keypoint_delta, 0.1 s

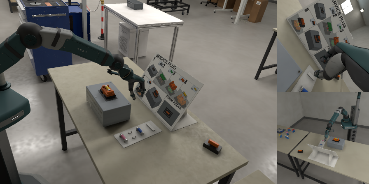R 60 654 980, 19 96 -20, 79 -3 61, 21, tips 15 21 124, 15 72 126, 6 43 74. Base. Camera 816, 5 54 84, 100 -9 0

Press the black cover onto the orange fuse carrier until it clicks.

R501500500496501497503500502t500500500i500500500m500500500 B550500507
